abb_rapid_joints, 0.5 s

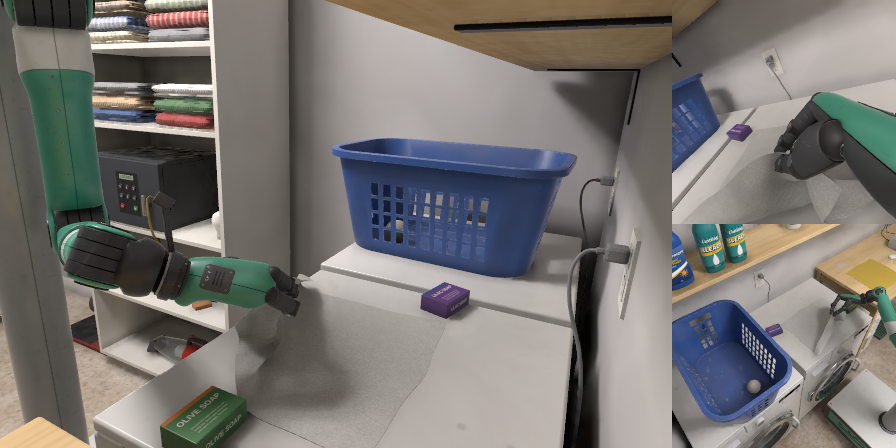R joints 28 -13 119 62 -83 -6, 484 59 106, 4 82 -58, 100 1 8, 0, tips 21 47 154, 30 67 156, 5 63 156. Camera 866 -482 425, -45 84 -29, 88 48 2
MoveAbsJ [28.0,-13.1,119.0,62.2,-83.0,-5.9], vmax, fine, tool0;
g_MoveTo 0.0;
Set_thumb [20.8,47.4,154.4];
Set_index [30.4,67.0,155.6];
Set_middle [4.6,63.4,156.1];

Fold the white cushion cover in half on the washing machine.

MoveAbsJ [16.8,-1.3,116.7,47.8,-87.9,14.8], vmax, fine, tool0;
Set_thumb [23.2,67.2,147.9];
Set_index [29.4,54.4,150.9];
Set_middle [5.8,55.4,152.2];
